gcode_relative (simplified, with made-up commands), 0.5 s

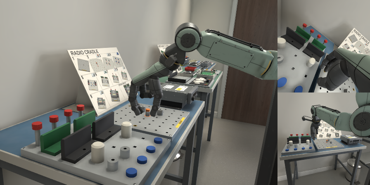R 399 -226 923, -5 3 -100, 57 -82 -5, 30, tips 19 32 149, 31 81 150, 8 81 150, -13 48 79. Base. Camera 737 384 1157, -44 -87 -24, -90 44 5

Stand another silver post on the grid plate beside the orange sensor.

G91 G1 X86.7 Y84.1 Z-4.1 A-1.7 B-1.5 C3.3 S30.7
